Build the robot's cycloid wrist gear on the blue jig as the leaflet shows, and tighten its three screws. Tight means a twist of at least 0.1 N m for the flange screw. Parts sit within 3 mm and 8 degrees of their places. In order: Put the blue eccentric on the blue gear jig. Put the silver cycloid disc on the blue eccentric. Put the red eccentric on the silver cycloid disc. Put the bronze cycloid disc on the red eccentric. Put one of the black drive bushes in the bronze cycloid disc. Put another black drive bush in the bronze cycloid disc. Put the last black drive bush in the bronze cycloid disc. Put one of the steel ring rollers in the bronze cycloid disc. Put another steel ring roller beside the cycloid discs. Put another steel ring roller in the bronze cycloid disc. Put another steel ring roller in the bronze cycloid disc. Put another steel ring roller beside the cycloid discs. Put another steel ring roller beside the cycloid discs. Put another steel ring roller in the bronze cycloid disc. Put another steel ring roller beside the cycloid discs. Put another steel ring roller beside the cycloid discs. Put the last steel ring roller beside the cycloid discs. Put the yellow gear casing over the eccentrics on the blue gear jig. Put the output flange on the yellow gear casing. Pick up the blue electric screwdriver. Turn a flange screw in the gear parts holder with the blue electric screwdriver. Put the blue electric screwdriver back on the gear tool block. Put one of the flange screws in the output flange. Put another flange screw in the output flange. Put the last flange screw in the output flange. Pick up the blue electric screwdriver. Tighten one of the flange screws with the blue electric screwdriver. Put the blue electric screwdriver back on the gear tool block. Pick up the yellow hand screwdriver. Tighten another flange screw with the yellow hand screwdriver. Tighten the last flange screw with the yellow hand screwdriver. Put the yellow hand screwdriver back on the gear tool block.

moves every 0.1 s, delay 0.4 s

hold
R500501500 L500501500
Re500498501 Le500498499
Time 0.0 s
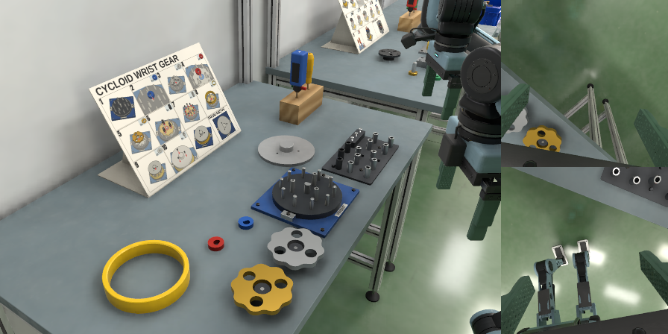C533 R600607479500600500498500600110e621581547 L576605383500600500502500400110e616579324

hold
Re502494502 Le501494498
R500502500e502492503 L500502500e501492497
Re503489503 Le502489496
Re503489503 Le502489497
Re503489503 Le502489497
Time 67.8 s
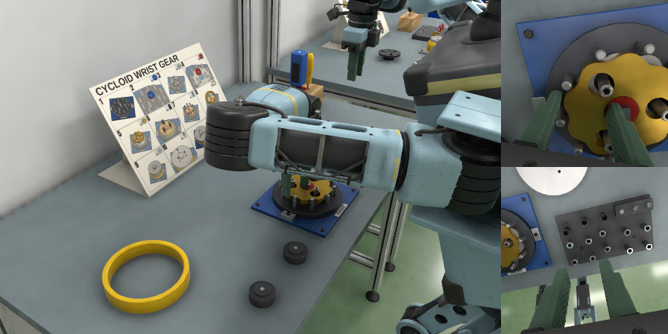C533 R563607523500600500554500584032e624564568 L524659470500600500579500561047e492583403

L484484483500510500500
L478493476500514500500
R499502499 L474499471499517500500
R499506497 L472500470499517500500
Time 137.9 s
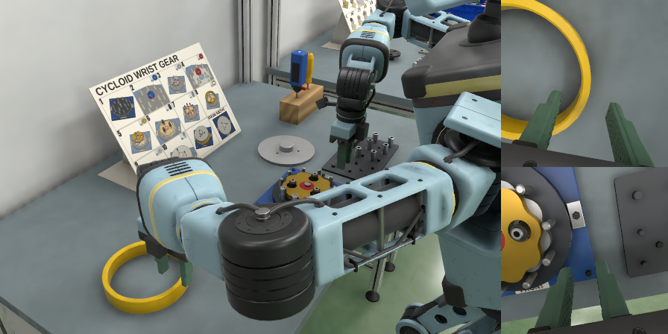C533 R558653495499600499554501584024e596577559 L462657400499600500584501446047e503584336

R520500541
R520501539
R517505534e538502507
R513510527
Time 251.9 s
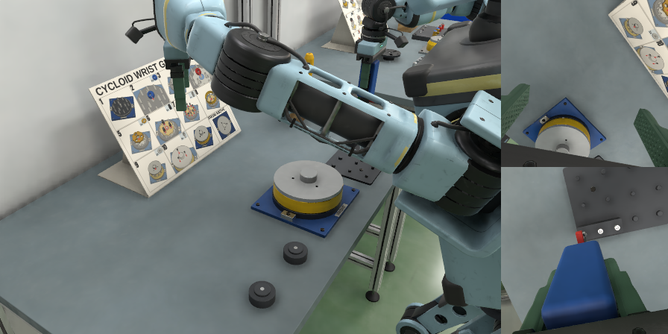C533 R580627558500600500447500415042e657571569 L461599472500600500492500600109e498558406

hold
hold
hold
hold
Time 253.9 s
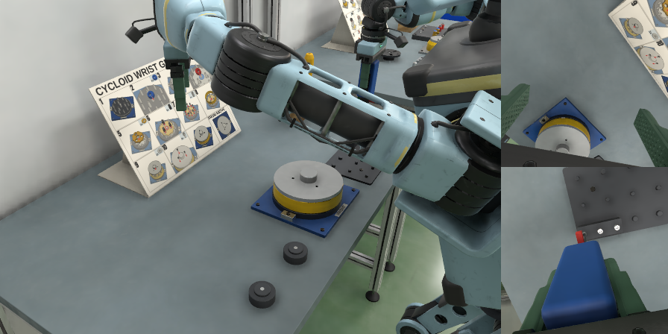C533 R580627558500600500447500415042e657571569 L461599472500600500492500600109e498558406

hold
hold
hold
hold
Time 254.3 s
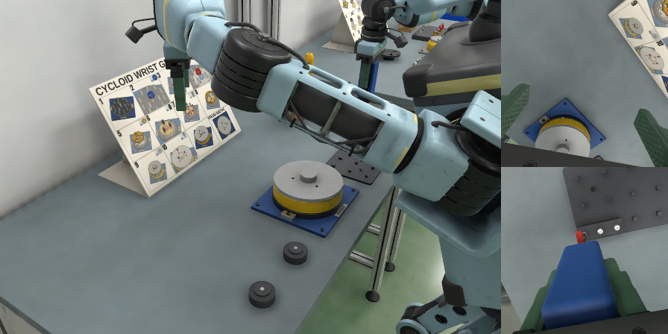C533 R580627558500600500447500415042e657571569 L461599472500600500492500600109e498558406

hold
hold
hold
hold
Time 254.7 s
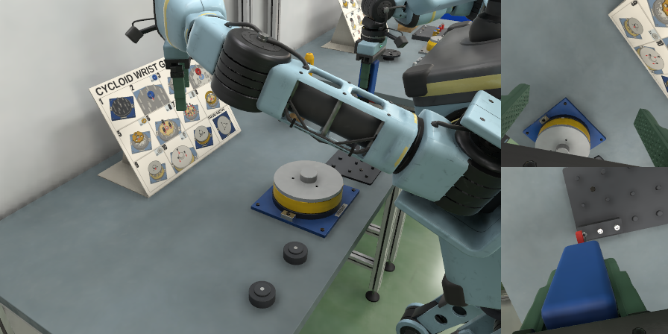C533 R580627558500600500447500415042e657571569 L461599472500600500492500600109e498558406

hold
hold
hold
hold
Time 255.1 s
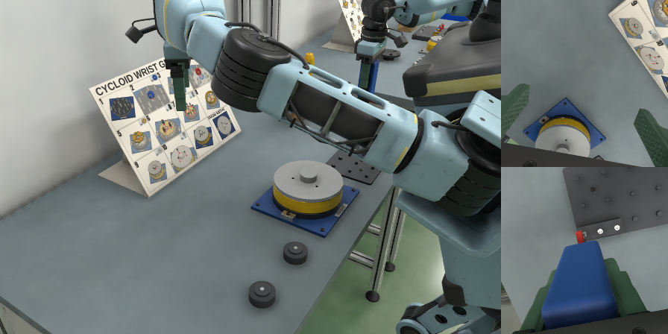C533 R580627558500600500447500415042e657571569 L461599472500600500492500600109e498558406

hold
hold
hold
hold
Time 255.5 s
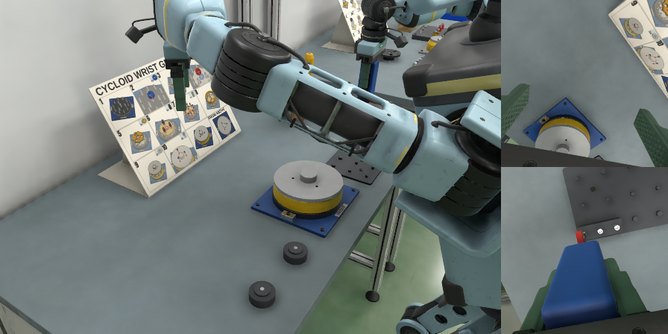C533 R580627558500600500447500415042e657571569 L461599472500600500492500600109e498558406

hold
hold
hold
hold
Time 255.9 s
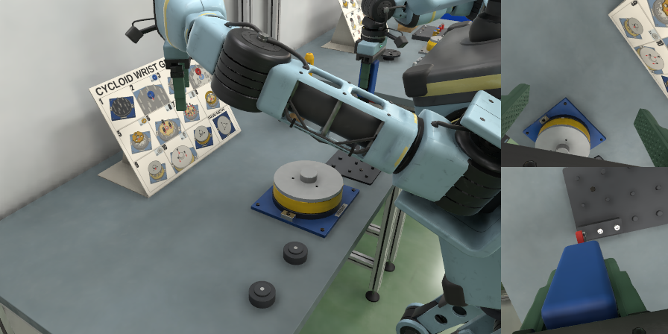C533 R580627558500600500447500415042e657571569 L461599472500600500492500600109e498558406

hold
hold
hold
hold
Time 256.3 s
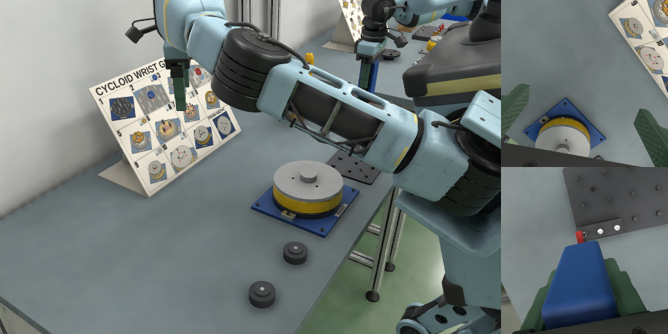C533 R580627558500600500447500415042e657571569 L461599472500600500492500600109e498558406

hold
hold
hold
hold
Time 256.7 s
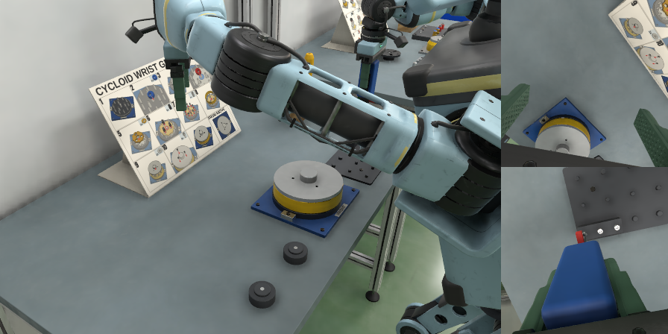C533 R580627558500600500447500415042e657571569 L461599472500600500492500600109e498558406

hold
hold
hold
hold
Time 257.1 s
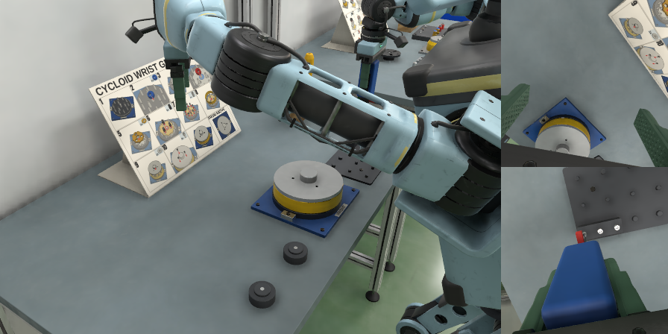C533 R580627558500600500447500415042e657571569 L461599472500600500492500600109e498558406

hold
hold
hold
hold
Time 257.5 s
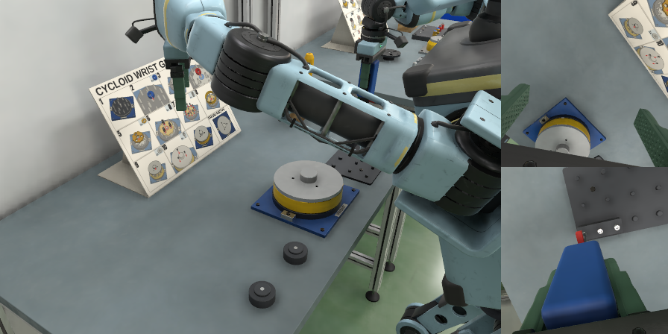C533 R580627558500600500447500415042e657571569 L461599472500600500492500600109e498558406

hold
hold
hold
hold
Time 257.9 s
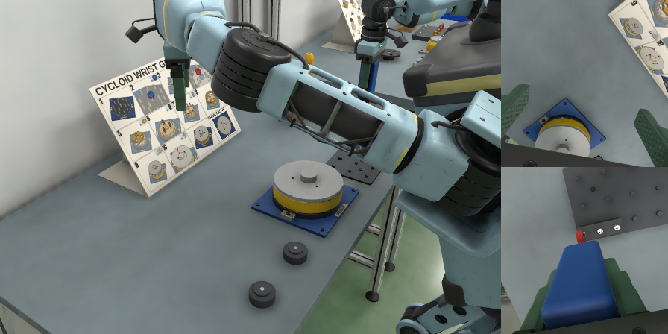C533 R580627558500600500447500415042e657571569 L461599472500600500492500600109e498558406

hold
hold
hold
hold
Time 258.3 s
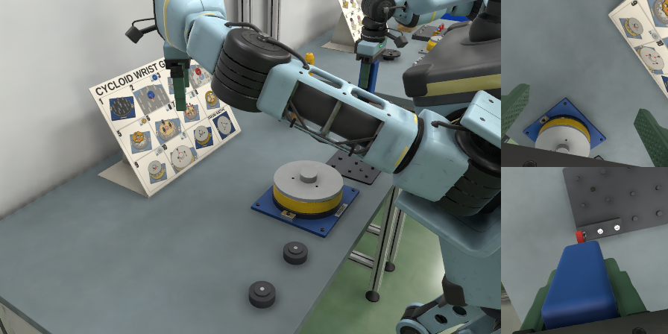C533 R580627558500600500447500415042e657571569 L461599472500600500492500600109e498558406

hold
hold
R500501500500502500500
R500501500500504500500
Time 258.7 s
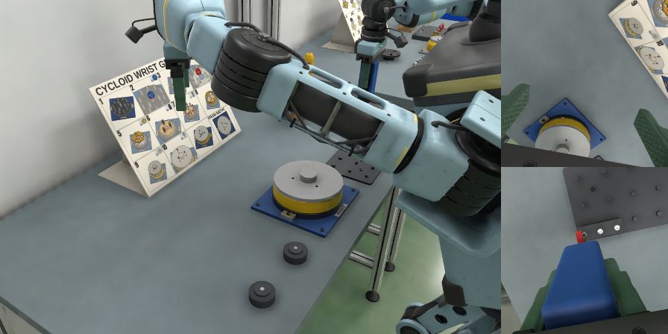C533 R580627558500600500447500415042e657571569 L461599472500600500492500600109e498558406

R500501500500506500500
R500500500500507500500
R501500500500507500500
R500500500500507500500
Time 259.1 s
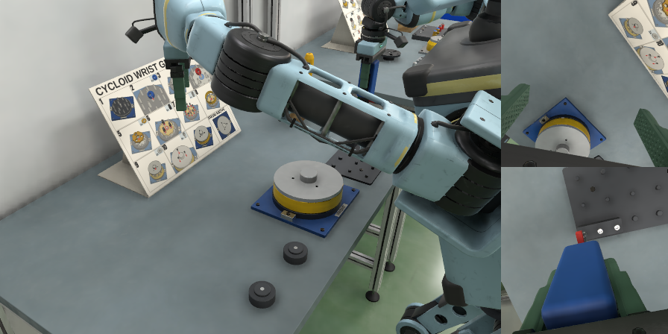C533 R580627558500600500446500416042e657571569 L461599472500600500492500600109e498558406

R500500500500507500500
R500500500500507500500
R500500500500507500500
R500500500500507500500
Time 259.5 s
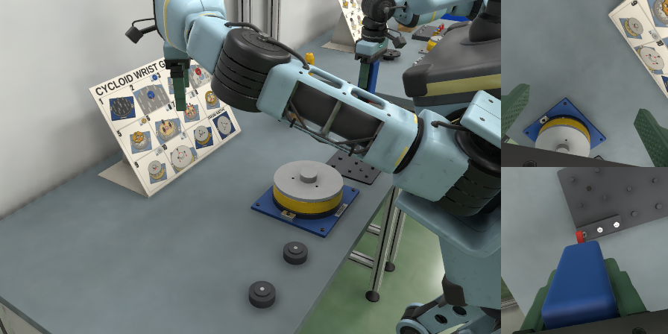C533 R581627558500600500438500422042e657571569 L461599472500600500492500600109e498558406

R500500500500507500500
R500500500500507500500
R500500500500507500500
R500500500500507500500
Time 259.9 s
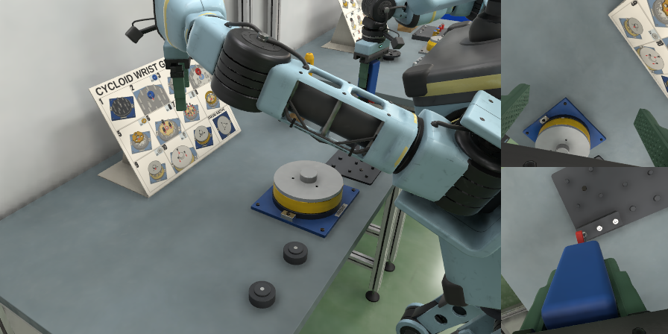C533 R580627558500600500430500429042e657571569 L461599472500600500492500600109e498558406

R500500500500507500500
R500501500500507500500
R500501500500507500500
R500500500500507500500
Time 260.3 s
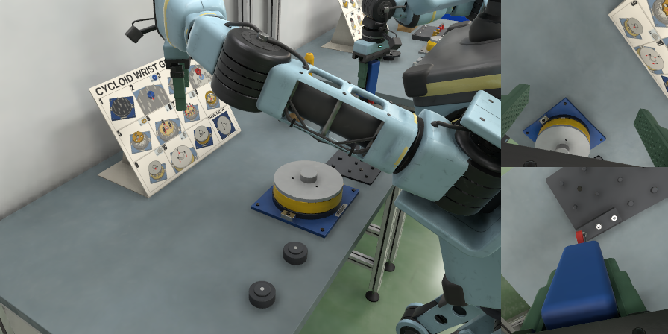C533 R580627558500600500423500437042e657572569 L461599472500600500492500600109e498558406

R500500500500507500500
R500500500500507500500
R500500500500507500500
R500500500500507500500
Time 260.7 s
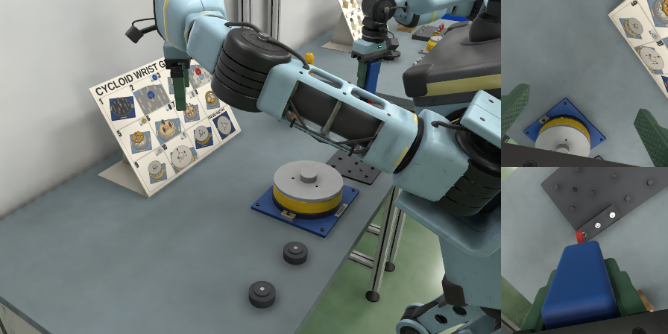C533 R580627558500600500416500445042e657572569 L461599472500600500492500600109e498558406

R500501500500506500500
R500500500500506500500
R501500500500507500500
R501500500500507500500
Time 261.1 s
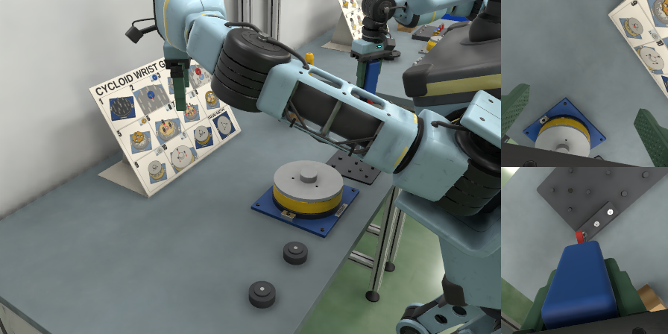C533 R580627558500600500411500455042e657572569 L461599472500600500492500600109e498558406

R500500500500507500500
R499500501500507499500
R499500501500507499500
R500500500500507500500
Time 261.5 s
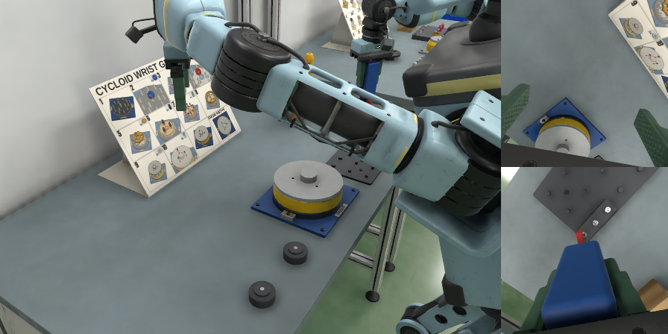C533 R581627558500600500407500464042e657572569 L461599472500600500492500600109e498558406

R500500500500507500500
R500500500500507500500
R500500500500507500500
R500500500500507500500
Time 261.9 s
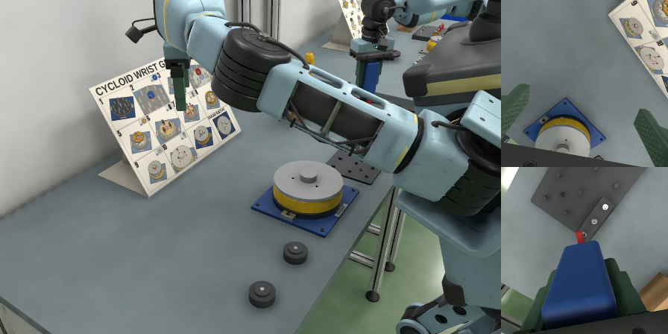C533 R580627558500600500403500474042e657572569 L461599472500600500492500600109e498558406

R500500500500507500500
R500500500500507500500
R500500500500507500500
R500500500500507500500
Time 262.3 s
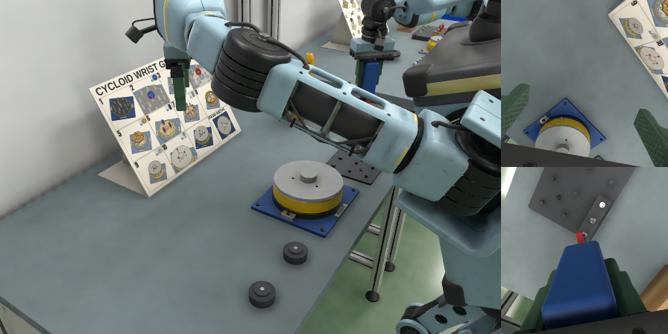C533 R580627558500600500401500484042e657572569 L461599472500600500492500600109e498558406

R500500500500506500500
R500500499501506500500
R500500499501507500500
R500500500500507500500
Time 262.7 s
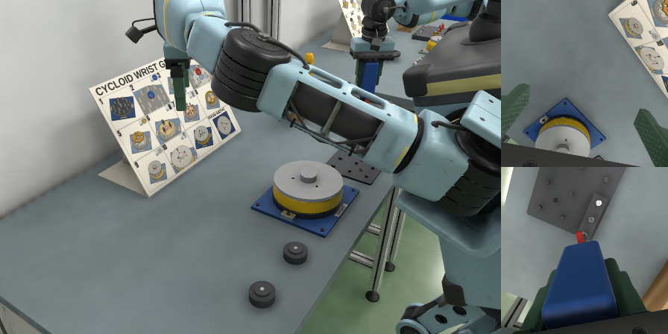C533 R580627558500600500400500495042e657572569 L461599472500600500492500600109e498558406

R500500500500507500500
R500500500500507500500
R500500500500505500500
hold
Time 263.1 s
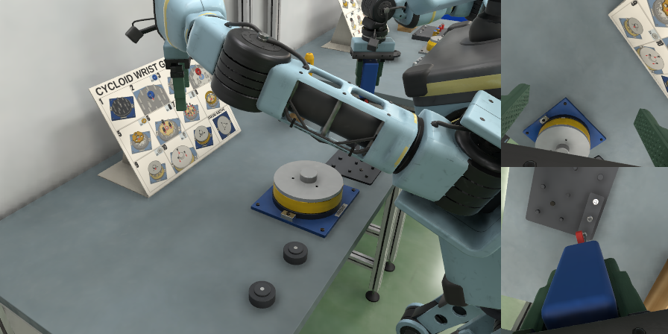C533 R580627557500600501400500505042e657572569 L461599472500600500492500600109e498558406

R500500500500501500500
hold
hold
R500501500
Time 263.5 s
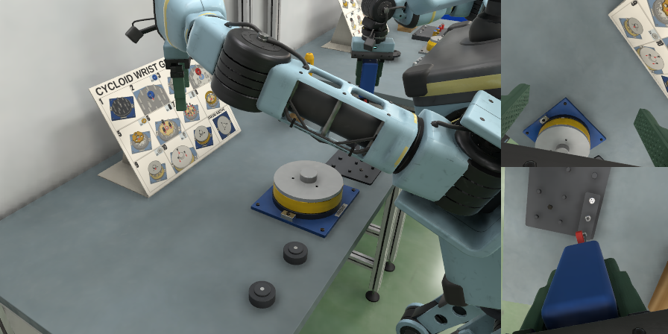C533 R580627557500600501401500513042e657572569 L461599472500600500492500600109e498558406

hold
hold
R500502500
hold
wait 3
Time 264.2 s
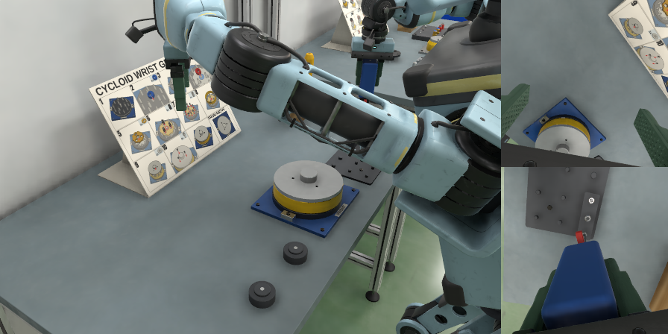C533 R580627557500600501401500514042e657572569 L461599472500600500492500600109e498558406

hold
hold
hold
hold
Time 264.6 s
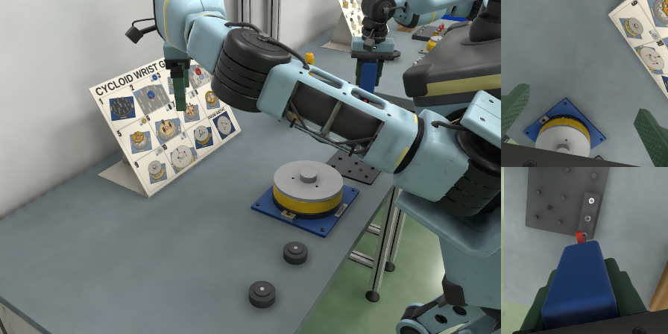C533 R580627557500600501401500514042e657572569 L461599472500600500492500600109e498558406

hold
hold
hold
hold
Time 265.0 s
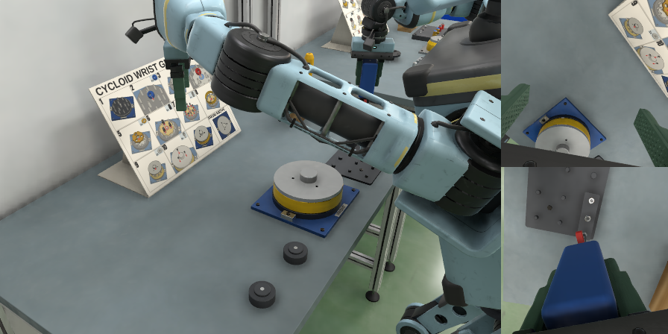C533 R580627557500600501401500514042e657572569 L461599472500600500492500600109e498558406

hold
hold
R501501501
R501500501
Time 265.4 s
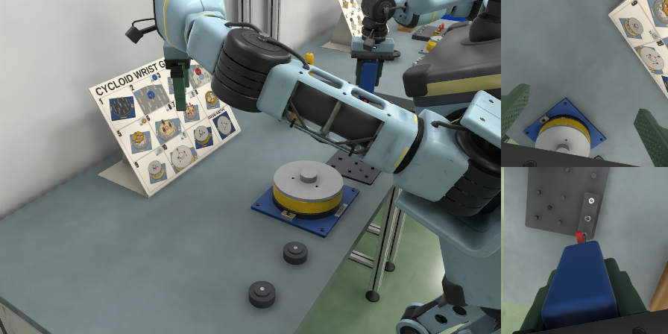C533 R580627557500600501401500514042e657572569 L461599472500600500492500600109e498558406

R500499500
hold
hold
hold
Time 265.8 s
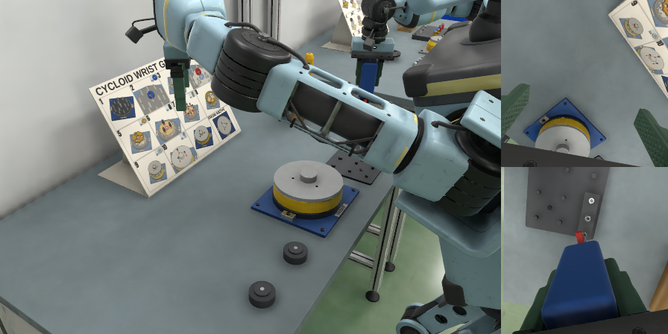C533 R581627558500600501401500514042e657572569 L461599472500600500492500600109e498558406

hold
hold
R500500500
hold
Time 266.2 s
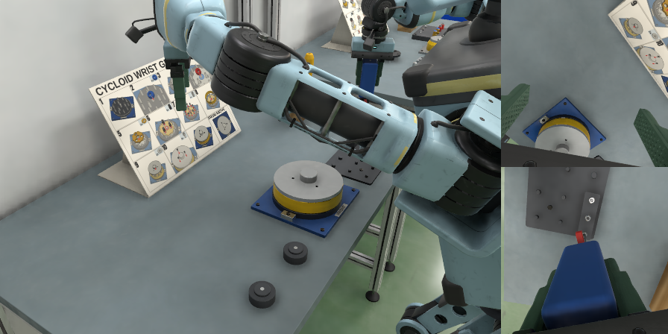C533 R581627558500600501401500514042e657572569 L461599472500600500492500600109e498558406

hold
hold
hold
hold
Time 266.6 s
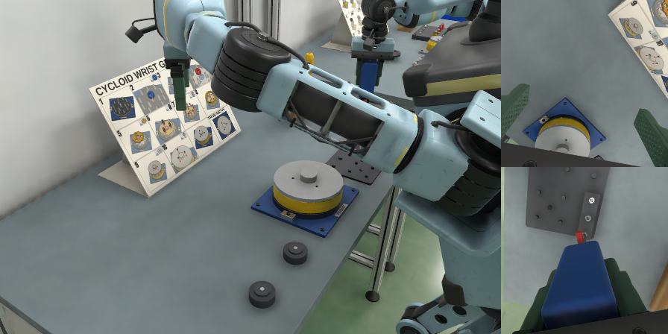C533 R581627558500600501401500514042e657572569 L461599472500600500492500600109e498558406

hold
R500499500
hold
hold
R500500500
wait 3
R500499500
hold
hold
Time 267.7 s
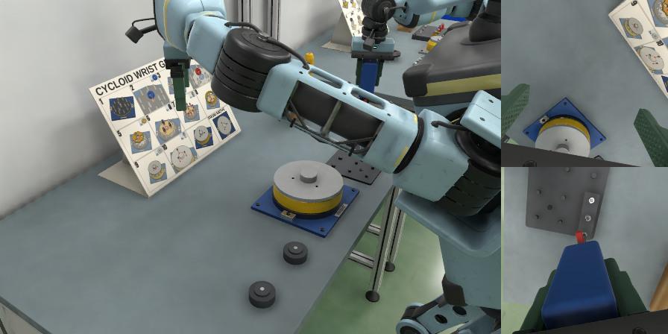C533 R581627558500600501401500514042e657572569 L461599472500600500492500600109e498558406

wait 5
R500500500
hold
hold
hold
hold
R500499500
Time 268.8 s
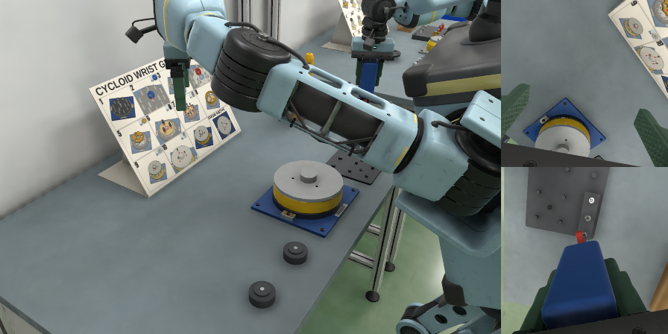C533 R581627558500600501401500514042e657572569 L461599472500600500492500600109e498558406

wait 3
R500498500
R500497500
R500496500
hold
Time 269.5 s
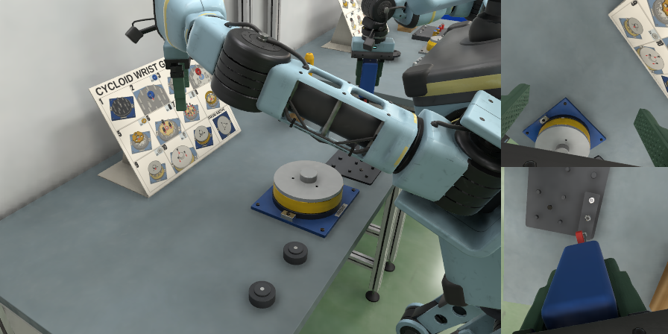C533 R581627558500600501401500514042e657572569 L461599472500600500492500600109e498558406

R500497500
R500497500
R499497499
R499497499
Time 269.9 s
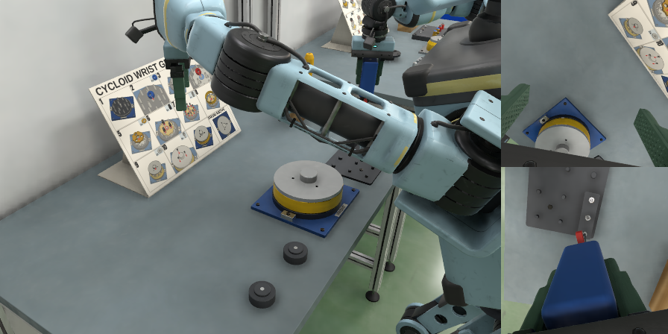C533 R581626558500600501401500514042e657572569 L461599472500600500492500600109e498558406

R500497500
R500497500
R500497500
R500497500
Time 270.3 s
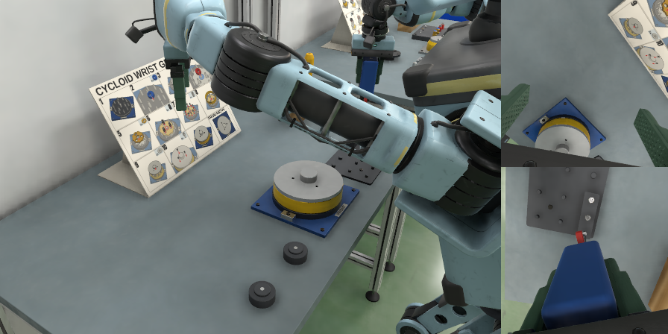C533 R580625558500600501401500514042e656572569 L461599472500600500492500600109e498558406

R500497500
R500497500
R500497500
R500497500
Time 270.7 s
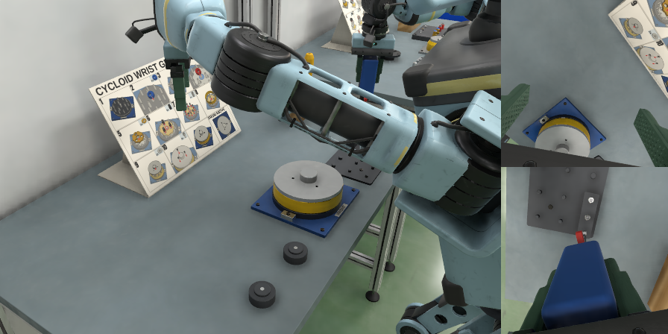C533 R580624558500600501401500514042e657572569 L461599472500600500492500600109e498558406

R500497500
R500497500
R500497500
R500497500
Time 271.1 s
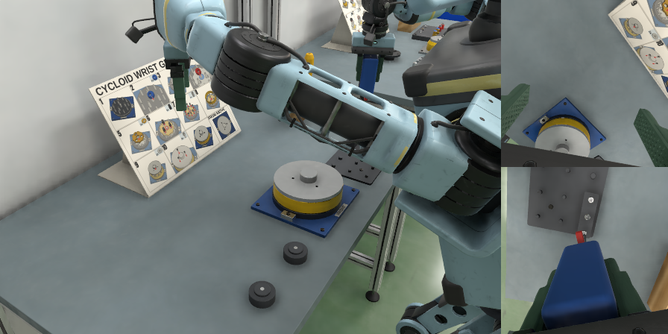C533 R580623558500600501401500514042e656571569 L461599472500600500492500600109e498558406

R500497500
hold
R500497499
hold
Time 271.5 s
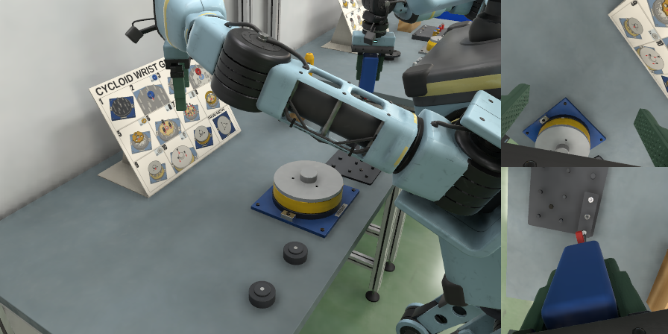C533 R580622558500600501401500514042e656571569 L461599472500600500492500600109e498558406

hold
hold
R500499500
hold
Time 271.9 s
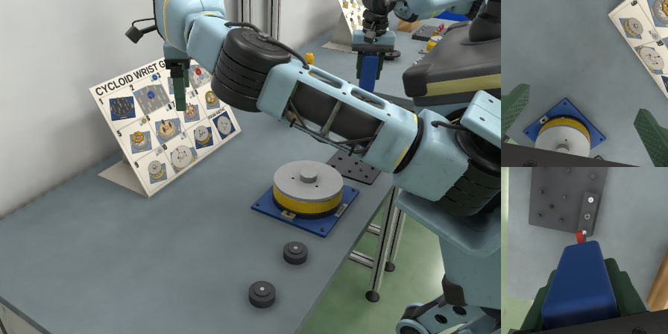C533 R580622558500600501401500514042e656571569 L461599472500600500492500600109e498558406

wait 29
R500498500
R500497500
R500495500
R500495499
R500495499
R501495500
R500495501
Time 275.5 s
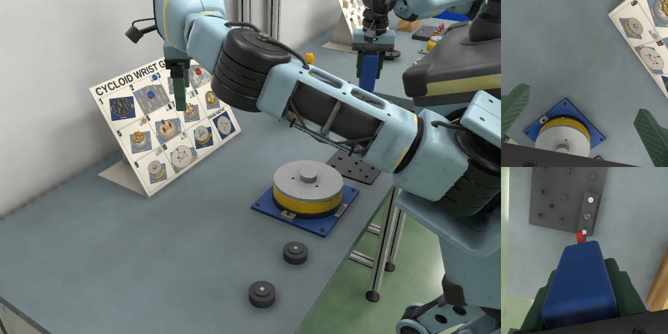C533 R580621558500600501401500514042e656571569 L461599472500600500492500600109e498558406

R500495500
R500495500
R500495500
R500495500
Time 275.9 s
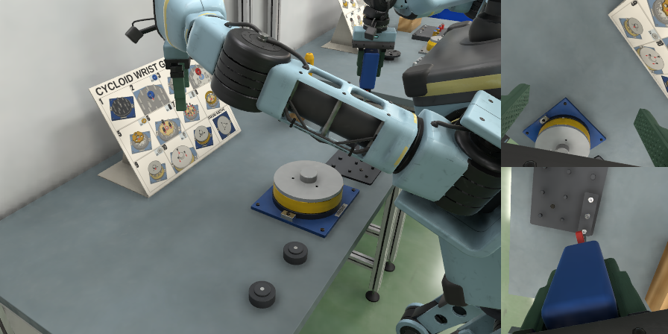C533 R580619558500600501401500514042e656570569 L461599472500600500492500600109e498558406

R500495499
R500496499
hold
hold
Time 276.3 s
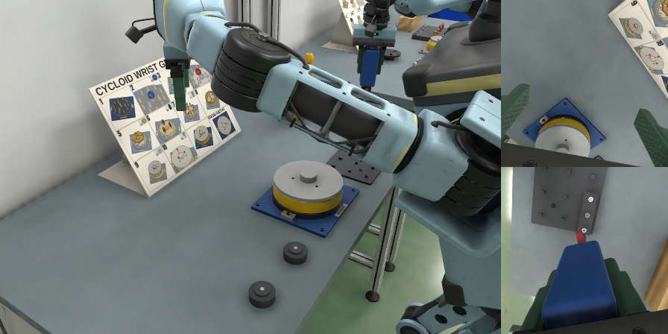C533 R580617558500600501401500514042e656570569 L461599472500600500492500600109e498558406

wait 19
R500500500
R500501500
R500502500
R500502500
R500503500
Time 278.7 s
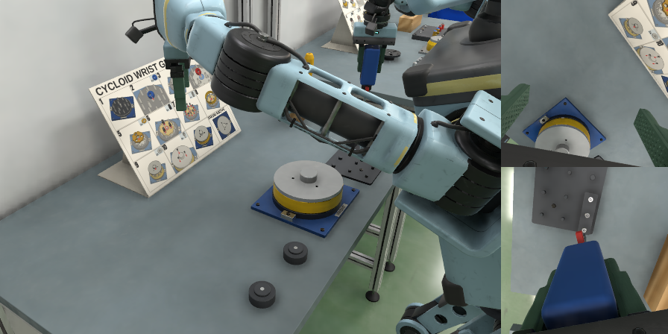C533 R580617557500600501401500514042e656570569 L461599472500600500492500600109e498558406

R500503500
R500502500
R500502500
R500503500
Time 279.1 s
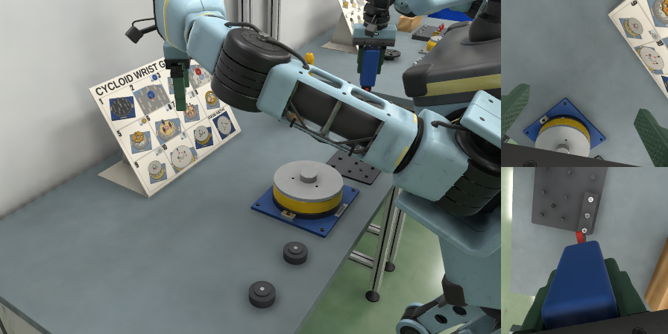C533 R580618558500600501401500514042e656570569 L461599472500600500492500600109e498558406

R500503500
R500502500
R500502500
R501502500
